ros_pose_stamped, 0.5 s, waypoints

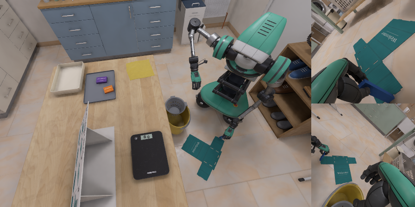R 444 -231 654, 0 0 -100, 58 82 0, 50, tips 15 14 124, 21 79 126, 4 79 126, -12 80 122, -27 82 110. L 407 216 123, 8 5 -99, -100 -2 -9, 9, tips 15 -33 125, 21 -57 126, 4 -57 126, -13 -50 122, -27 -53 109. Base. Camera 1301 65 1657, -41 -37 -83, -64 77 -2
right_pose: {position: {x: 0.4442, y: -0.2309, z: 0.6541}, orientation: {x: -0.303, y: -0.953, z: 0.000, w: 0.002}}
right_gripper: {position: 0.0504}
right_thumb: {thumb_x: 0.0146, thumb_y: 0.0139, thumb_z: 0.1243}
right_index: {index_x: 0.0208, index_y: 0.0793, index_z: 0.1257}
right_middle: {middle_x: 0.0039, middle_y: 0.0794, middle_z: 0.1255}
right_ring: {ring_x: -0.0125, ring_y: 0.0797, ring_z: 0.1219}
right_little: {little_x: -0.0274, little_y: 0.0823, little_z: 0.1096}
left_pose: {position: {x: 0.4070, y: 0.2164, z: 0.1228}, orientation: {x: -0.716, y: 0.697, z: -0.011, w: 0.049}}
left_gripper: {position: 0.0087}
left_thumb: {thumb_x: 0.0149, thumb_y: -0.0332, thumb_z: 0.1245}
left_index: {index_x: 0.0208, index_y: -0.0569, index_z: 0.1261}
left_middle: {middle_x: 0.0038, middle_y: -0.0570, middle_z: 0.1257}
left_ring: {ring_x: -0.0125, ring_y: -0.0505, ring_z: 0.1217}
left_little: {little_x: -0.0272, little_y: -0.0526, little_z: 0.1092}
base: {forward: 0.0000, left: 0.0000, turn_left: 0.000}

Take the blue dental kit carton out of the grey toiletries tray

right_pose: {position: {x: 0.4447, y: -0.2296, z: 0.6543}, orientation: {x: -0.303, y: -0.953, z: 0.002, w: 0.002}}
right_thumb: {thumb_x: 0.0146, thumb_y: 0.0138, thumb_z: 0.1243}
right_index: {index_x: 0.0207, index_y: 0.0794, index_z: 0.1257}
right_ring: {ring_x: -0.0125, ring_y: 0.0799, ring_z: 0.1219}
right_little: {little_x: -0.0270, little_y: 0.0815, little_z: 0.1095}
left_pose: {position: {x: 0.4071, y: 0.2163, z: 0.1225}, orientation: {x: -0.716, y: 0.697, z: -0.012, w: 0.049}}
left_gripper: {position: 0.0000}
left_thumb: {thumb_x: 0.0151, thumb_y: -0.0419, thumb_z: 0.1223}
left_index: {index_x: 0.0210, index_y: -0.0519, index_z: 0.1246}
left_middle: {middle_x: 0.0041, middle_y: -0.0529, middle_z: 0.1235}
left_ring: {ring_x: -0.0125, ring_y: -0.0504, ring_z: 0.1217}
left_little: {little_x: -0.0271, little_y: -0.0526, little_z: 0.1092}
base: {forward: 0.0327, left: 0.0882, turn_left: -0.119}
